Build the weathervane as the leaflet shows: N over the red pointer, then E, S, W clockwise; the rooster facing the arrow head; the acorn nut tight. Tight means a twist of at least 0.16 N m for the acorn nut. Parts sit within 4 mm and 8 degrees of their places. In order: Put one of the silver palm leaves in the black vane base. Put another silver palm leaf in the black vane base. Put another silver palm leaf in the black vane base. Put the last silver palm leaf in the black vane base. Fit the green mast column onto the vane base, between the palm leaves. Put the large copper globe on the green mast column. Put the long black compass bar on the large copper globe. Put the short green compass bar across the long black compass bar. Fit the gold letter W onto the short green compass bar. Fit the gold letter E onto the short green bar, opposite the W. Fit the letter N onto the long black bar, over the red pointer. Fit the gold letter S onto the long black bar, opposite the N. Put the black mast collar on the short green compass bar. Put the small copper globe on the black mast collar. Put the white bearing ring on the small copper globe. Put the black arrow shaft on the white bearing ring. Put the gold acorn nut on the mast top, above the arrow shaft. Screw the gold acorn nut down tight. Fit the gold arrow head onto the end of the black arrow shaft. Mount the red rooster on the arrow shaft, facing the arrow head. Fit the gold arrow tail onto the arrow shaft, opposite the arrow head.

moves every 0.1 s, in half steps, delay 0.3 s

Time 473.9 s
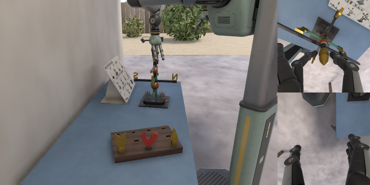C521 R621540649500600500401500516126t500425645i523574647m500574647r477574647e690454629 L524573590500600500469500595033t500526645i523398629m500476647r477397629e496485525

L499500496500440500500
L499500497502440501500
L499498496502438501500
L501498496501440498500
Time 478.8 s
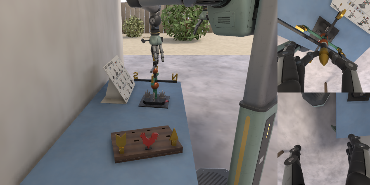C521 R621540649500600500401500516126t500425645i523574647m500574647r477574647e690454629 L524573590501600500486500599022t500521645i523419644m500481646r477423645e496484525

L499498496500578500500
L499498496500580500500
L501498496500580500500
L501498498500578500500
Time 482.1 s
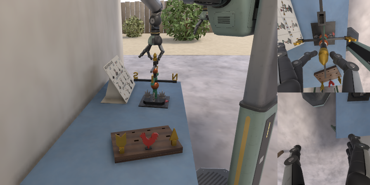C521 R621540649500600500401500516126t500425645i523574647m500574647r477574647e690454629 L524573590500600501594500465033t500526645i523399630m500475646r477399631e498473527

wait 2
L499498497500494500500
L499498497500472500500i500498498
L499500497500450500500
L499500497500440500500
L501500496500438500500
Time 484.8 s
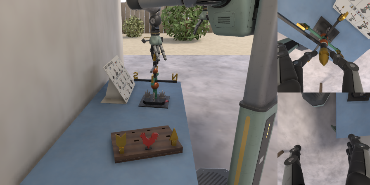C521 R621540649500600500401500516126t500425645i523574647m500574647r477574647e690454629 L524573590500600500453500588033t500526645i523399631m500475646r477399631e496488525

L501498496501440498500
L501500496501440498500
L499500496500446500500
L499498496500468500500
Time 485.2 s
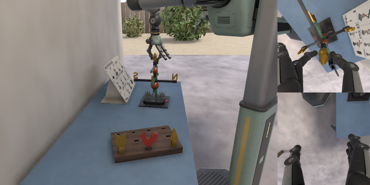C521 R621540649500600500401500516126t500425645i523574647m500574647r477574647e690454629 L524573591500600500418500558033t500526645i523399631m500475646r477399631e496488525

hold
hold
L501498498
hold
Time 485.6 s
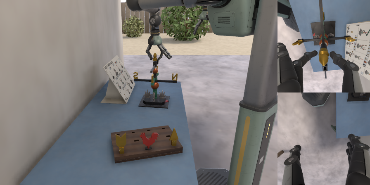C521 R621540649500600500401500516126t500425645i523574647m500574647r477574647e690454629 L524573590500600500406500534033t500526645i523399631m500475646r477399631e496488525

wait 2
Lt500498500i500498498m500501500r500498498
Lt500495500m500504500
hold
Lt500495500m500504500
Lt500498500m500504500
Lt500501500m500504501
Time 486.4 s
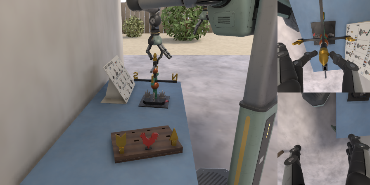C521 R621540649500600500401500516126t500425645i523574647m500574647r477574647e690454629 L524573591500600500406500535029t500523645i523400631m500477646r477400631e496488525

Lt500498499i500498498m500501500
Lt500495498i500499499m500506498r500499499
Lt500491497i500502502m500510496r500502502
Lt500490497i500505504m500512496r500506505
Li500507505r500507505
Li500507505r500507505
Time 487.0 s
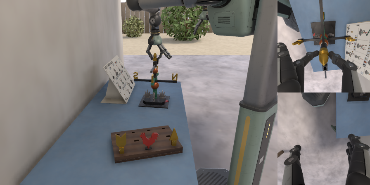C521 R621540649500600500401500516126t500425645i523574647m500574647r477574647e690454629 L524573591500600500406500535023t500521645i523401632m500481646r477401632e496488525

Li500507505r500505504
Li500507504r500507504
Li500506504
hold
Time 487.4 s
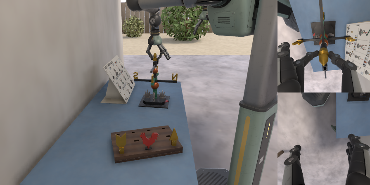C521 R621540649500600500401500516126t500425645i523574647m500574647r477574647e690454629 L524573591500600500406500535022t500520645i523409638m500481646r477409638e496488525

Li500505502r500505503
Li500502501r500506503
Li500502501
Li500504502
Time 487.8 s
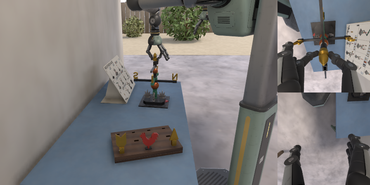C521 R621540649500600500401500516126t500425645i523574647m500574647r477574647e690454629 L524573591500600500406500535022t500520645i523415642m500481646r477415642e496488525

Li500503501r500503501
hold
Li500502501
hold
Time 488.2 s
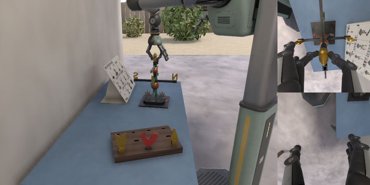C521 R621540649500600500401500516126t500425645i523574647m500574647r477574647e690454629 L524573591500600500406500535022t500520645i523420644m500481646r477422645e496488525

hold
L501498496500506500500
L501498496500536500500
L501498496500566500500
L501498496502578501500
L501498496502578501500
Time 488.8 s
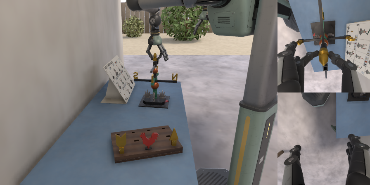C521 R621540649500600500401500516126t500425645i523574647m500574647r477574647e690454629 L524573591501600500411500545022t500520645i523421645m500481646r477423645e496488525

L499498496500578500500
L499498497499578502500
L499498496501578503500
L499498496502580501500
